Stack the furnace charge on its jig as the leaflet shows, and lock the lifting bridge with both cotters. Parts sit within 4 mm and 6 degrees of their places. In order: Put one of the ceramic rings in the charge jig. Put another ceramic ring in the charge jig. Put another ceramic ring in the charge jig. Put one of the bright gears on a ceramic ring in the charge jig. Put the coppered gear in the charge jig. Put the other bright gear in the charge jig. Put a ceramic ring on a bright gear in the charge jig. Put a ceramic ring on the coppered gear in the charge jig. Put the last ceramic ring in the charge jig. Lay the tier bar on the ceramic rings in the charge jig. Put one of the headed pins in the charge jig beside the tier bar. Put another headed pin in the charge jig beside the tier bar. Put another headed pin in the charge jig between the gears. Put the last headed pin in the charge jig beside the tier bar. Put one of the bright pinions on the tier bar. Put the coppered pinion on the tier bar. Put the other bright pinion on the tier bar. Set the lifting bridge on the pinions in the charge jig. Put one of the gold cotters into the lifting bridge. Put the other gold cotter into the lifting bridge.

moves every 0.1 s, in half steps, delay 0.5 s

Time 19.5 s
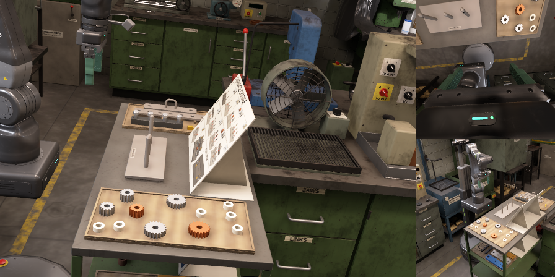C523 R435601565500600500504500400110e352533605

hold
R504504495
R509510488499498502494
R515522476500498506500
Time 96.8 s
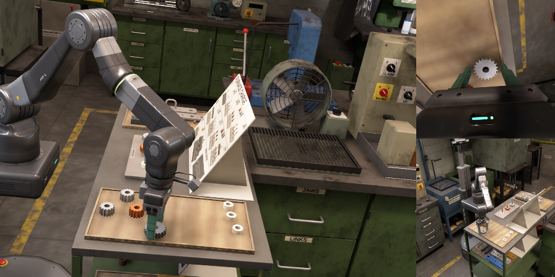C523 R490675504500600500484500401070e434566559

hold
hold
hold
R497492501
R497486501
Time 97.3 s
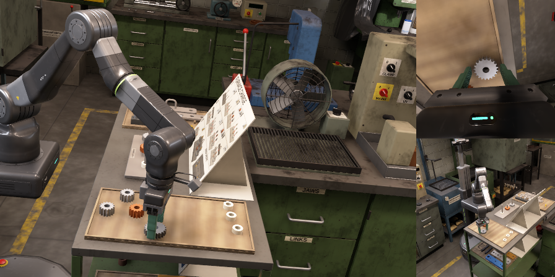C523 R490675504500600500484500401054e434566559

R499474502
R498466506
R494456515
R492448527500498500500
R490446543500496500500
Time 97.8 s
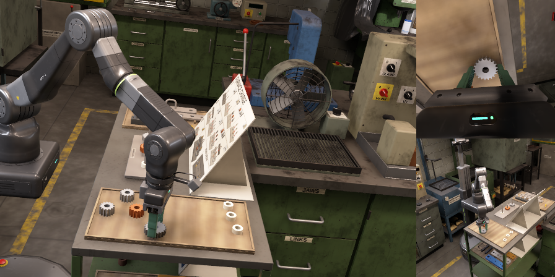C523 R490674504500600500484500401054e434566559

R489448560500494500500
R483452575500494500500
R479456584500494500500
R478458588500494500500
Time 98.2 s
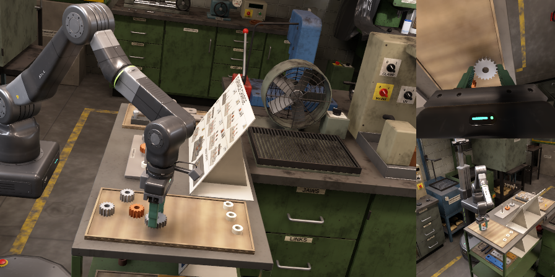C523 R490666507500600500485500401054e430561562

R477456590500494500500
R479458590500492500500
R484462590502492501500
R484466588502494501500
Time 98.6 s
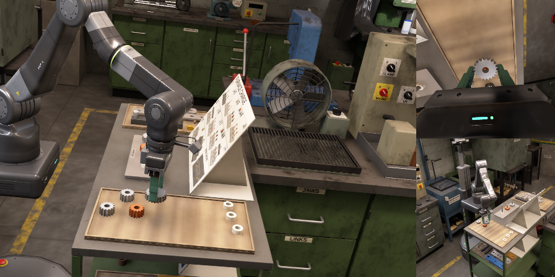C523 R487656522500600500489500401054e423552573

R483466587500494500500
R481470591500492500500
R480474595500492500500
R478476594500494500500
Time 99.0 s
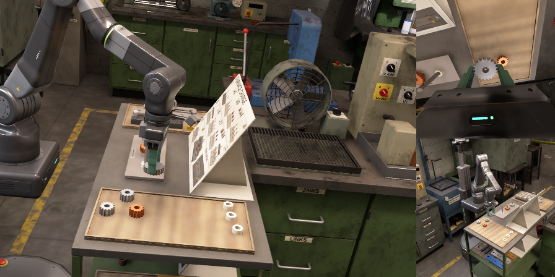C523 R483647541500600500495500400054e413544584

R477478592502494501500
R479488584
R482496572502496501500
R486504555501496498500
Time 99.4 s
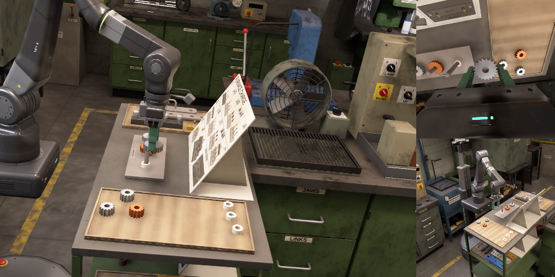C523 R479641561500600499500499400054e404539594

R490510539
R496514522
R497514509
R499510504
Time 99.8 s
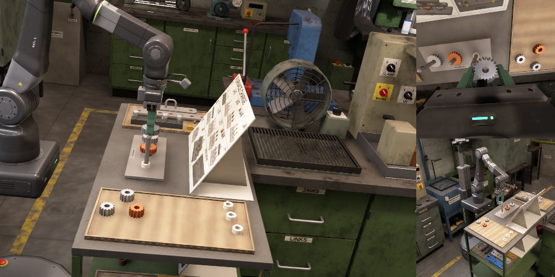C523 R475639580500600500504500400054e396536600

R497506501500498500500
hold
hold
hold
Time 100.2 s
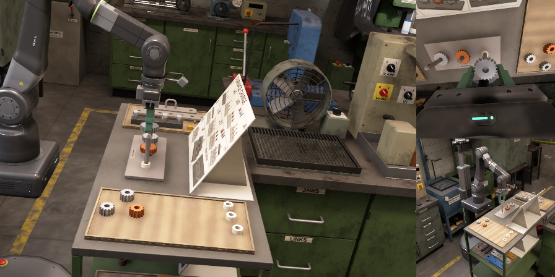C523 R474642585500600500504500400054e396536601

hold
hold
R498498499
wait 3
R500500500
R499502502
R497504501
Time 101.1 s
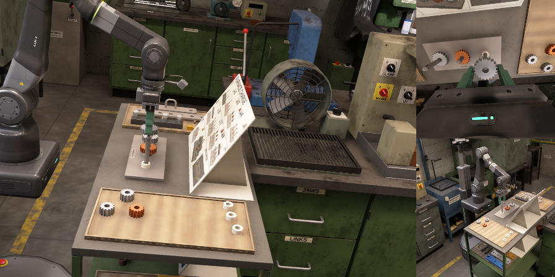C523 R474643585500600500505500400054e396536601

R496508500
R497510501
R498512499
R498514499
R498514499
R498516499
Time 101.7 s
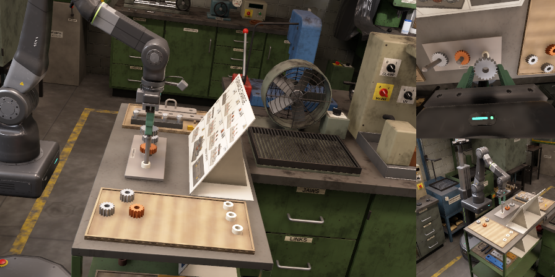C523 R474644585500600500505500400054e397536601

R498520499
R498524499
R496530500
R496534500
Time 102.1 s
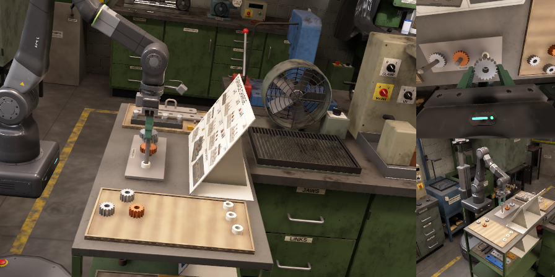C523 R474648585500600500505500400054e399537601

R496534499
R496536500
R496538500
R497536501
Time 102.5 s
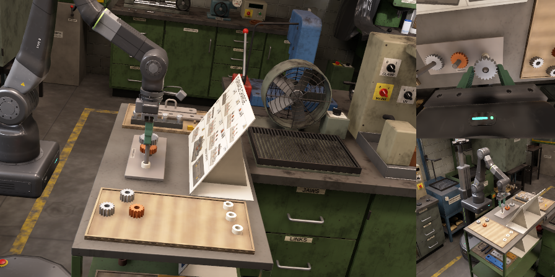C523 R474653585500600500505500400054e402538601

R497532501
R497524501
R497518501
R497510501
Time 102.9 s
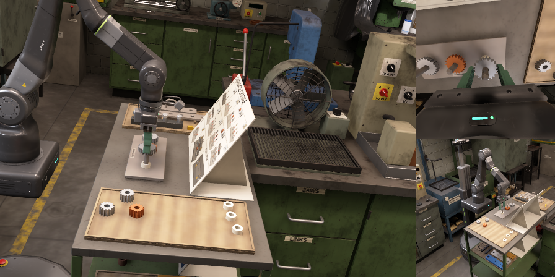C523 R474662585501600500505500400054e408540601

R498504499
hold
hold
R498500499
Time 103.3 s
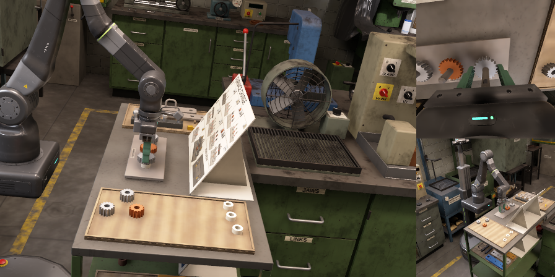C523 R474669586500600500505500400054e412542602

R498502499500500500515
hold
hold
hold
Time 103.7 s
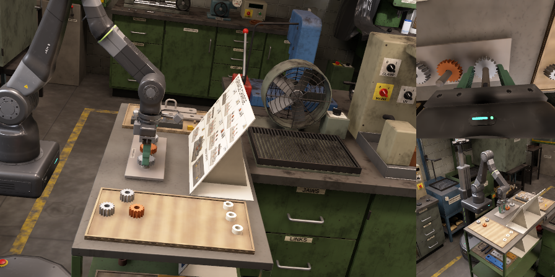C523 R474670586500600500505500400054e413542601

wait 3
R500490500
R500482500
R499470502
R499460504
R497444501
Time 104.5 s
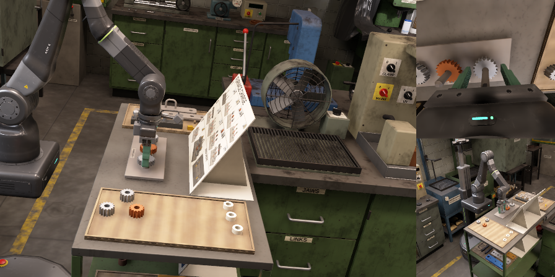C523 R474670585500600500505500400069e413542601

R496434499
R499430491
R504434484
R507444486
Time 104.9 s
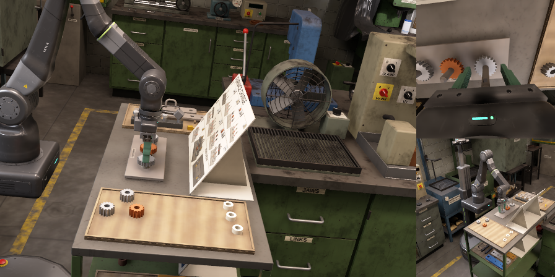C523 R474664586500600500505500400069e409540602

R509458488
R510472489
R510484491
R506494496
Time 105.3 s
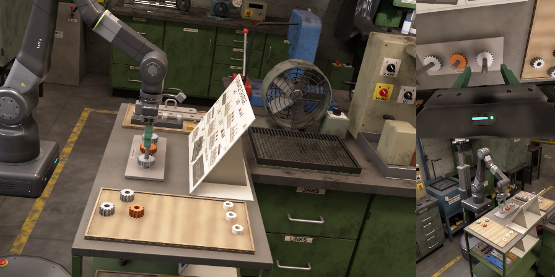C523 R474650584501600500505500400069e400537601

R501498498
R498498499
hold
R500498500
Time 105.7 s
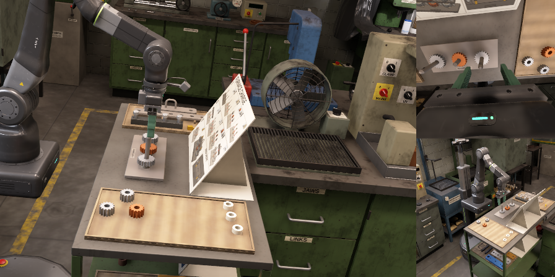C523 R477643582500600500505500400069e399537600

R505500493
R513502483501502498496
R524502470500502496500
R533502457500502494491
R545506442500502494500
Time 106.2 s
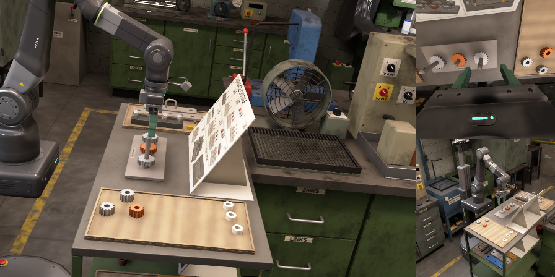C523 R477643581500600500505500400069e399537600

R555510431499504491496
R562510425500504489500
R563508423500504489496
R563508427499504491500
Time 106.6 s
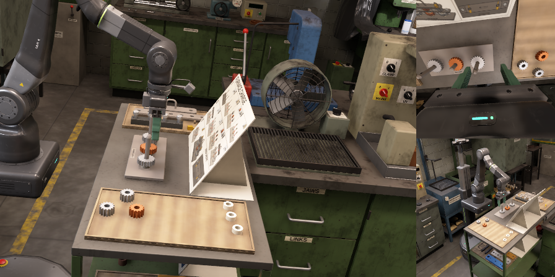C523 R482643575503600500504500400060e403538598

R566508433499502491500
R567512433499502491500
R567516433499504491495
R569520434498502493500
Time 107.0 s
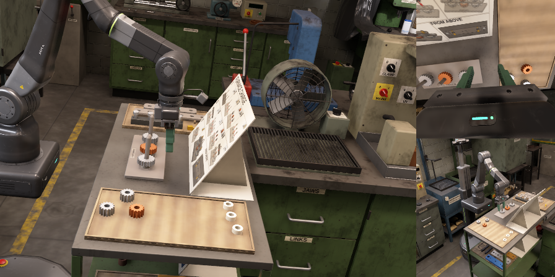C523 R496645559509600501501500400052e415543591

R571524435498502493500
R574528440500502494500
R572528444500502494500
R570526443498502493500
